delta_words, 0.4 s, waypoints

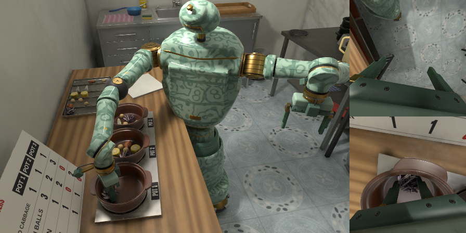R -242 752 547, -1 100 -6, -56 4 83, 45. L 435 541 657, 0 100 0, 96 0 -28, 110. Base. Camera 794, -1 60 80, 100 1 0

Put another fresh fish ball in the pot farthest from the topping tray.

R up 4 open 15 L right 0 B500500500
